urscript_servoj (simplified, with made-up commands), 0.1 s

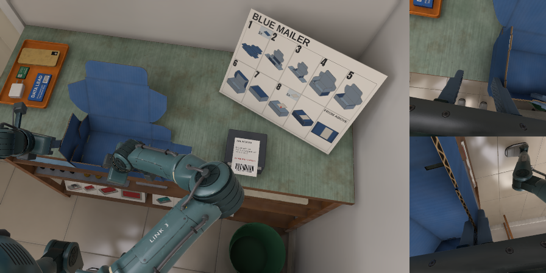R joints 94 36 -128 108 96 -32 -30, 399 -83 35, -1 43 -90, -100 -4 -1, 3. L joints 72 36 -87 122 50 -89 -96, 426 94 121, 41 -1 -91, -3 -100 0, 50. Torso joints 414. Base. Camera 156 -402 984, 40 7 -92, 19 -98 1
right: servoj([1.6449, 0.6361, -2.2334, 1.8814, 1.6778, -0.5549, -0.5304])
right: rq_move(249)
left: servoj([1.2563, 0.6262, -1.5158, 2.1350, 0.8659, -1.5509, -1.6761])
left: rq_move(139)
set_torso([0.414])
set_base([0.000, 0.000, 0.0000])

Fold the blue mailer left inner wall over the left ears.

right: servoj([1.6387, 0.6305, -2.2327, 1.8752, 1.6863, -0.5607, -0.5426])
right: rq_move(255)
left: servoj([1.2571, 0.6211, -1.5175, 2.1272, 0.8668, -1.5526, -1.6791])
set_base([0.000, 0.000, -0.0001])
